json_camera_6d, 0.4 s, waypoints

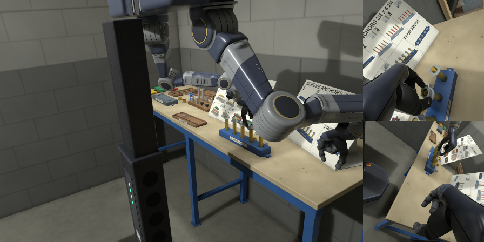R 475 128 827, 9 93 35, -35 -30 89, 23, tips 16 20 124, 15 73 125, 7 43 74, -10 41 66, -21 39 60. L 324 19 1210, 8 93 36, -96 -3 28, 9, tips 15 -30 124, 15 -63 125, 6 -44 66, -10 -41 58, -21 -40 53. Base. Camera 595, -8 -93 -35
{"right": {"position": [0.475, 0.128, 0.827], "rotation": [-0.932, 0.199, -0.303, -0.353, -0.301, 0.886], "gripper": 0.023, "thumb": [0.016, 0.020, 0.124], "index": [0.015, 0.073, 0.125], "middle": [0.007, 0.043, 0.074], "ring": [-0.010, 0.041, 0.066], "little": [-0.021, 0.039, 0.060]}, "left": {"position": [0.324, 0.019, 1.210], "rotation": [-0.274, 0.371, -0.887, -0.958, -0.027, 0.284], "gripper": 0.009, "thumb": [0.015, -0.030, 0.124], "index": [0.015, -0.063, 0.125], "middle": [0.006, -0.044, 0.066], "ring": [-0.010, -0.041, 0.058], "little": [-0.021, -0.040, 0.053]}, "base": [0.000, 0.000, 0.000]}

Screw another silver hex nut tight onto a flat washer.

{"right": {"position": [0.475, 0.128, 0.827], "rotation": [-0.932, 0.200, -0.303, -0.352, -0.300, 0.886], "gripper": 0.022, "thumb": [0.016, 0.020, 0.124], "index": [0.016, 0.072, 0.125], "middle": [0.007, 0.043, 0.074], "ring": [-0.010, 0.040, 0.065], "little": [-0.021, 0.039, 0.060]}, "left": {"position": [0.324, 0.020, 1.212], "rotation": [-0.803, 0.269, -0.531, -0.591, -0.249, 0.767], "gripper": 0.000, "thumb": [0.016, -0.040, 0.121], "index": [0.017, -0.053, 0.122], "middle": [0.006, -0.044, 0.063], "ring": [-0.010, -0.041, 0.057], "little": [-0.021, -0.041, 0.051]}, "base": [0.000, 0.000, 0.000]}
